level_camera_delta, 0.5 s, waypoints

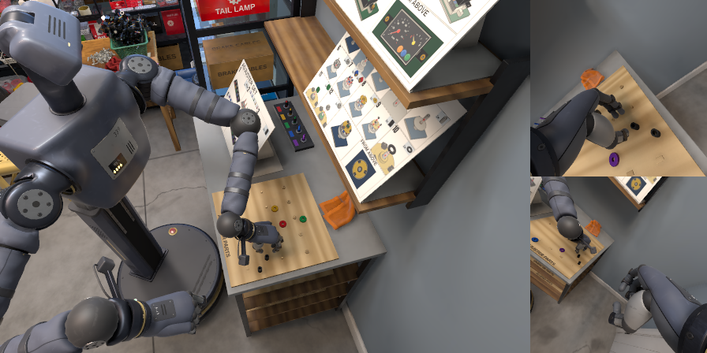R -178 731 163, 0 100 0, 93 0 37, 11, tips 17 28 107, 17 66 108, 6 43 74, -10 40 66, -21 39 60. L 1 1009 432, 0 100 0, -97 0 -24, 28, tips 15 -25 124, 24 -68 126, 6 -68 126, -10 -40 66, -21 -39 59. Base. Camera 1082, -1 81 58, 100 1 0

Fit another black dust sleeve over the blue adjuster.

R500500501500500500501t500500500i500500500m500500499r500500500l500500499 L496512493500502500501t500501500i500500499m500500500r500499500l500500500 B500500500
